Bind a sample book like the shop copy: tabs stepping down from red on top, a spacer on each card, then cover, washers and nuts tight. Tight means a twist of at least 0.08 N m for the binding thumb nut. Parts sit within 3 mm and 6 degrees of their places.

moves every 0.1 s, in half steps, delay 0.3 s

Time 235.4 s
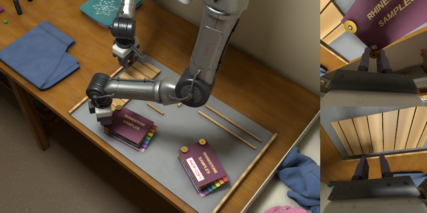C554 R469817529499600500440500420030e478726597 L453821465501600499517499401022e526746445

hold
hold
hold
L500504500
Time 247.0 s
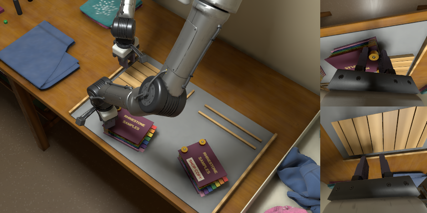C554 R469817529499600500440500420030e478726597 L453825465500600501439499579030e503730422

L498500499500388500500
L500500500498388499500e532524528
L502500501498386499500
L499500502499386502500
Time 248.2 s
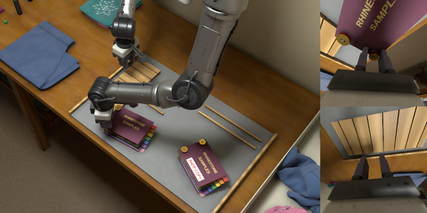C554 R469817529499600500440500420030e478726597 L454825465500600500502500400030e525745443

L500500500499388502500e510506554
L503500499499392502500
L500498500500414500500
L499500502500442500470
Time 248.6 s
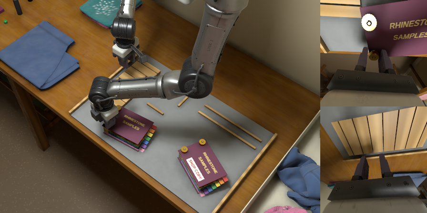C554 R469817529499600500440500420030e478726597 L453825466501600500575499434030e528748456

L500500500498472499500
hold
L500500500500500500500
hold
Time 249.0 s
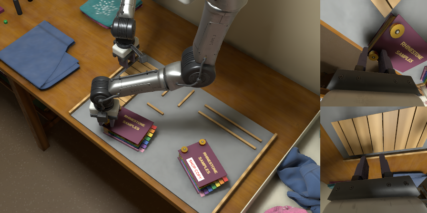C554 R469817529499600500440500420030e478726597 L453825466501600501600500492030e529748466

hold
L500500500500506500500
L500500500500532500500
L500500500500564500500
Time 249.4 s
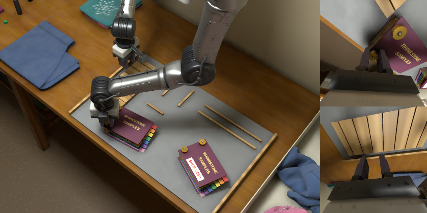C554 R469817529499600500440500420030e478726597 L453825465501600500600499495022e529748466

L498500499500590500500e497500445
L498500499500606500500
L498500499500612500500
L498500499500614500500
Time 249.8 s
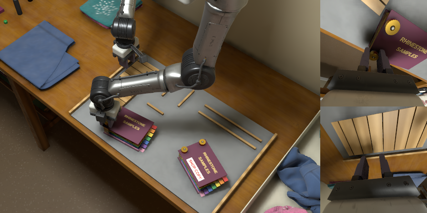C554 R469817529499600500440500420030e478726597 L453825466501600500593499465022e529748463

L500500500500614500500e482486439
L500500500500614500500
L501500498500614500500
L501500498500614500500
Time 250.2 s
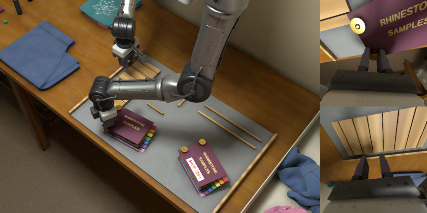C554 R469817529499600500440500420030e478726597 L454825465500600499538499407022e527747451

L500500500500612500500
L500500500500612500500
L500500500500614500500
L500500500500614500500e462474457
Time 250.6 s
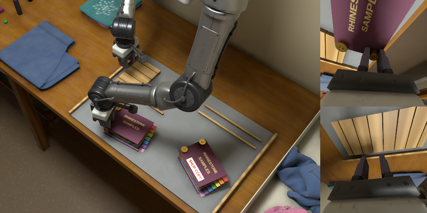C554 R469817529499600500440500420030e478726597 L454825465500600499457499410022e523744439

L500500500500612500500
L500500500500612500500
L500500500500614500500
L501500498500614500500
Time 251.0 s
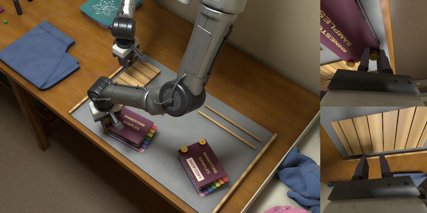C554 R469817529499600500440500420030e478726597 L454825465499600500404499471022e516739430

L501500498500614500500
L501500498500612500500
L500500500500614500500
L500500500500614500500
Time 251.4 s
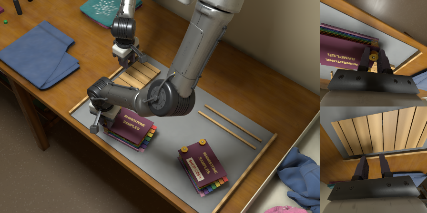C554 R468817529499600500440500420030e478726597 L453825464499600500414499552022e508733424

L500500500500614500500e451466493
L500500500500612500500
L500500500500612500500
L500500500500608500500
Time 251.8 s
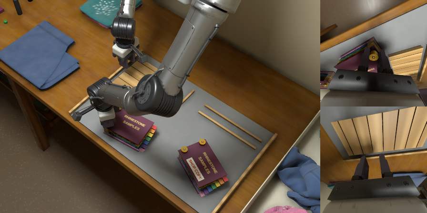C554 R469817529499600500440500420030e478726597 L453825465500600501481499598022e500727421

L500500500500586500500
L500500500500558500514
L500500500500530500508
hold
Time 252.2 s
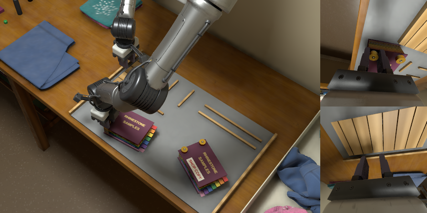C554 R469817529499600500440500420030e478726597 L453825465500600501557499582022e490721421

hold
hold
hold
hold
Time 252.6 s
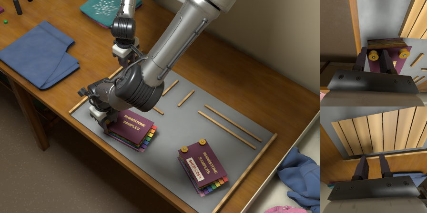C554 R469817529499600500440500420030e478726597 L453825465501600501572499570036e487719421

hold
L500500500500468500500
L500500500500432500500
L500500500500408500500
L500500500500394500500
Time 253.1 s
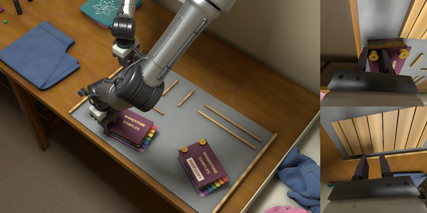C554 R469817529499600500440500420030e478726597 L453825465501600501571499570030e487719421

L500500500499388502500
L502500501499388502500
L502502501500386500500e537528508
L500502500500386500500
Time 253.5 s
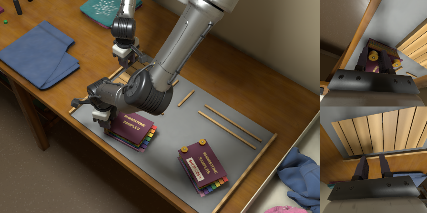C554 R469817529499600500440500420030e478726597 L453825465500600501517499598030e494724421

L498500499500388500500
L502500501500388500500
L500500500500386500500
L499500502500386500500
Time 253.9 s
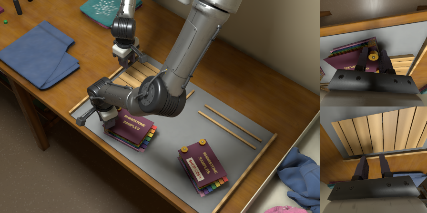C554 R469817529499600500440500420030e478726597 L453825464499600501439499579030e503730422

L498502499500388500500
L500502500500388500500
L500500500498388499500e530522531
L499500502498386499500
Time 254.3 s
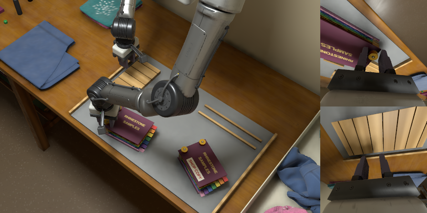C554 R469817529499600500440500420030e478726597 L453825464499600500400499508030e512736427

L497500501499386502500
L502500501499386502500
L500500500500388500500
L498500499500388500500
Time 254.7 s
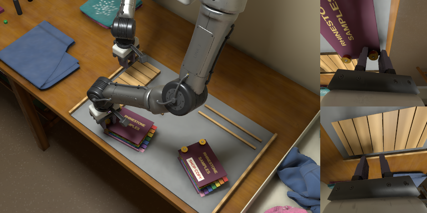C554 R469817529499600500440500420030e478726597 L454825465500600499427500431030e519741434

L498500499500388500500e520514546
L502500501500386500500
L500500500500386500500
L501500503500388500500
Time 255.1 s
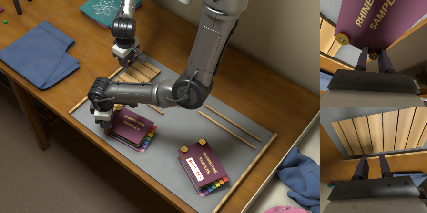C554 R469817529499600500440500420030e478726597 L453825465500600500502500400030e525746444

L502500501498388499500e509506556
L500500500498392499500
L500500500497414501500
L502500501499442502470
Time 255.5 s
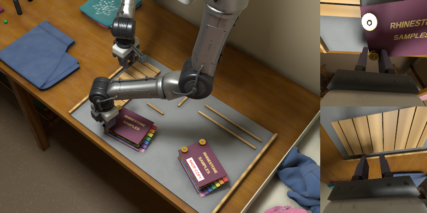C554 R469817529499600500440500420030e478726597 L453825465501600501575500434030e528748456

L500500500500472500500
hold
hold
hold
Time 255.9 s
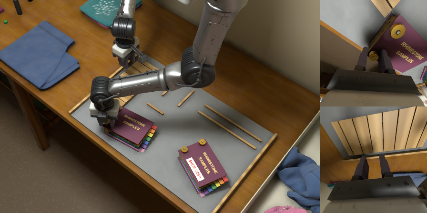C554 R469817529499600500440500420030e478726597 L453825466501600500600499492030e529748465

hold
L502500501500506500500
L502500501500532500500
L500500500500564500500
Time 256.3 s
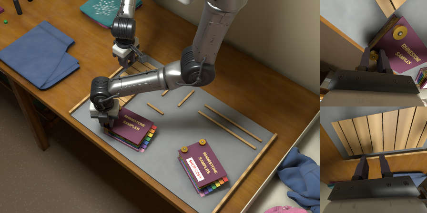C554 R469817529499600500440500420030e478726597 L453825465501600500600499495022e529748466

L500500500500590500500e497498445
L498500499500606500500
L498500499500612500500
L500500500500614500500
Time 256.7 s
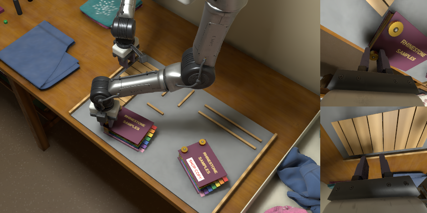C554 R469817529499600500440500420030e478726597 L453825466501600500596499472021e529748463

L500500500500614500500
L501500498500614500500e479484440
L501500498500612500500
L501500498500612500500
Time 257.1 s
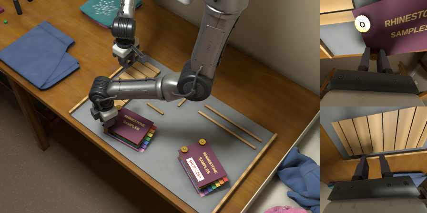C554 R469817529499600500440500420030e478726597 L454825466501600499547499412021e527747450

L500500500501614498500
L500500500500614500500
L500500500500614500500
L500500500500614500500
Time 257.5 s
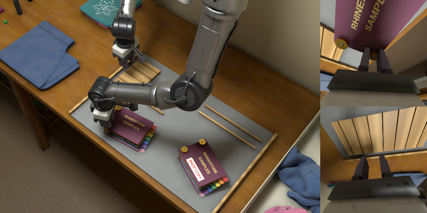C554 R469817529499600500440500420030e478726597 L454825465500600499467499406021e523744439

L500500500500614500500e461472464
L500500500500612500500
L498500499500612500500
L500500500500614500500
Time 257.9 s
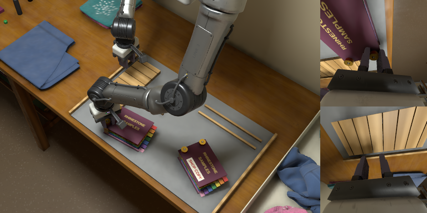C554 R469817529499600500440500420030e478726597 L454825465499600500408499462021e516739431

L500500500500614500500
L500500500500612500500
L500500500500612500500
L500500500500614500500
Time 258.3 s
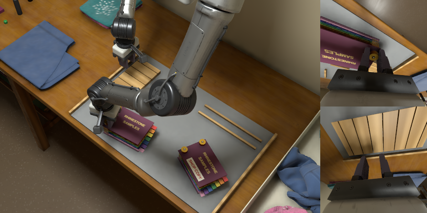C554 R469817529499600500440500420030e478726597 L453825465499600500410499543021e508733425

L500500500500614500500e452466491
L500500500500614500500
L500498500500612500500
L500498500500608500500
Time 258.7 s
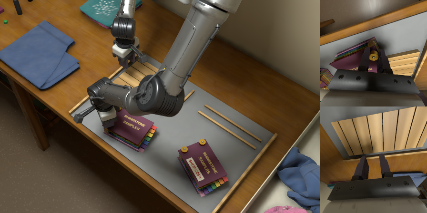C554 R469817529499600500440500420030e478726597 L453825465500600501471499596021e500727422

L500498500500586500500
L497498501500558500514
L497500501500528500509
hold
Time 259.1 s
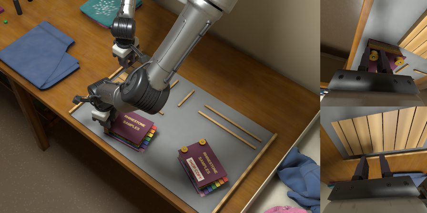C554 R469817529499600500440500420030e478726597 L453825465500600501550499587021e490721421

hold
L500500500500500500500
hold
hold
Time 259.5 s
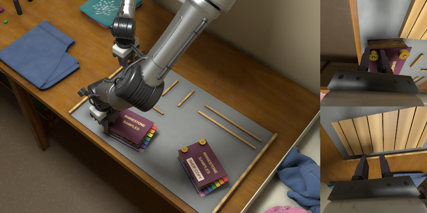C554 R469817529499600500440500420030e478726597 L453825465501600501571499570026e487719422

hold
L500500500500468500500
L500500500500432500500
L500500500500408500500
L500500500500394500500
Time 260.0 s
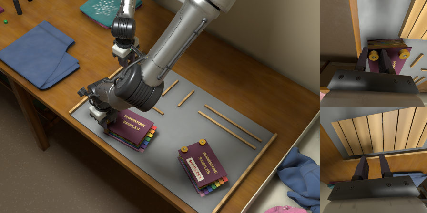C554 R469817529499600500440500420030e478726597 L453825465500600501570499572030e487719422

L500500500500388500500
L500500500500386500500
L501500498499388502500e538526506
L500500500499388502500
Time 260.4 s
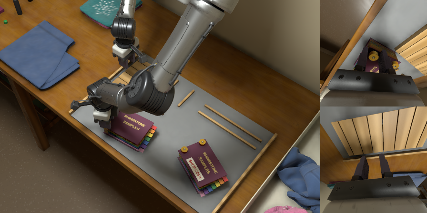C554 R469817529499600500440500420030e478726597 L453825465500600501507499600030e494724421

L502500501500386500500
L502500501500386500500
L500500500500388500500
L500500500500388500500
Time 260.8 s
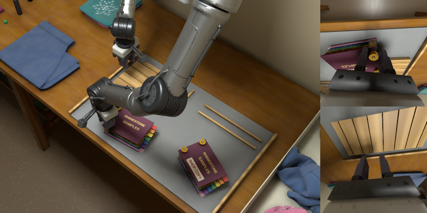C554 R469817529499600500440500420030e478726597 L453825464499600501431499572030e503729422

L500502500500386500500
L502502501500386500500e532524528
L500500500500388500500
L498498499500388500500
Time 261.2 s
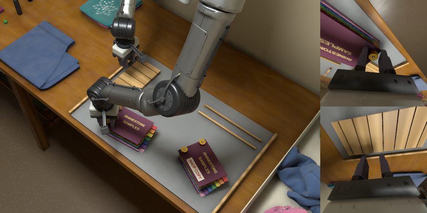C554 R469817529499600500440500420030e478726597 L454825464499600500400499497030e512736427

L500498500500386500500
L501500503498386499500
L499500502498388499500
L499500502500388500500
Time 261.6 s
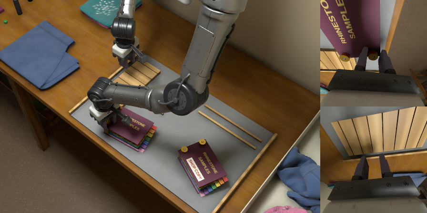C554 R469817529499600500440500420030e478726597 L454825465500600500435500424030e519741433

L500500500499386502500e522516545
L500500500500386500500
L499500502500388500500
L499500502500388500500
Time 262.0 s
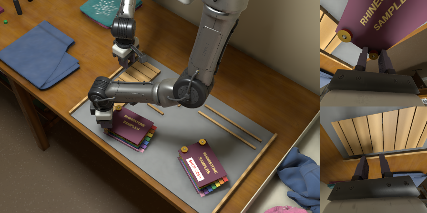C554 R469817529499600500440500420030e478726597 L454825465500600500512500401030e525745444

L502500501498386499500
L500498500498392499500e507504555
L499498502499414502500
L498498499499442502494
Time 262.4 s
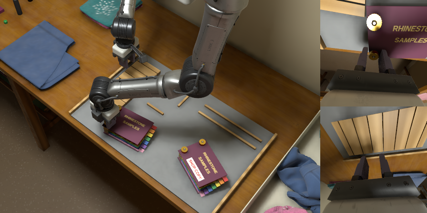C554 R469817529499600500440500420030e478726597 L454825466501600500582500442030e529748455

L500500500500472500500
hold
hold
L500498500500500500494
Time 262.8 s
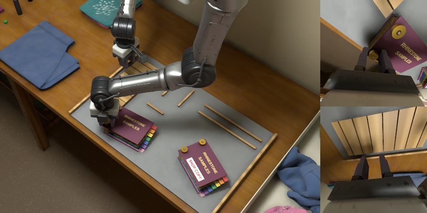C554 R469817529499600500440500420030e478726597 L453824466501600501600500494030e530748465

L498498499500500500494
hold
hold
L500500500500506500494
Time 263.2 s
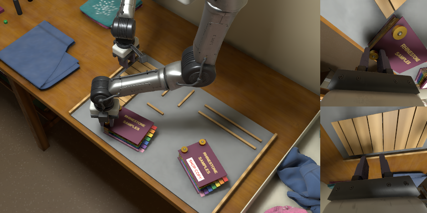C554 R469817529499600500440500420030e478726597 L453825466501600501600499495022e530748466

L498500499500532500500
L498500499500562500500
L498500499499588502500
L500500500499602502500e493494440
L500500500500608500500
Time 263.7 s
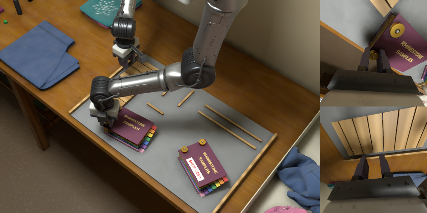C554 R469817529499600500440500420030e478726597 L453825466501600500598499480022e529748464

L500502500501610498500
L500502500500612500500
L500502500500610500500
L501502498500610500500
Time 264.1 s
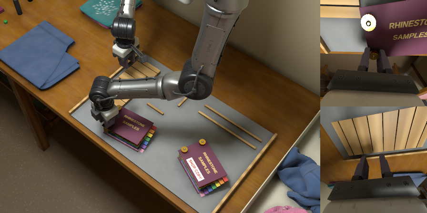C554 R469817529499600500440500420030e478726597 L453825466500600500558499419022e528747453

L501502498500610500500e473482447
L501504498500610500500
L500504500498610499500
L500504500498610499500
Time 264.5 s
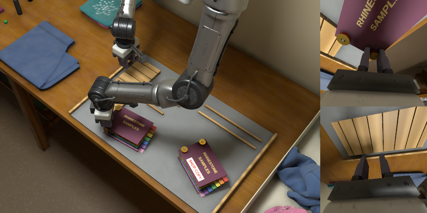C554 R469817529499600500440500420030e478726597 L454825465500600500481500402022e524745442

L500504500500610500500
L500504500500612500500
L501506498500612500500
L501506498500610500500e460474470
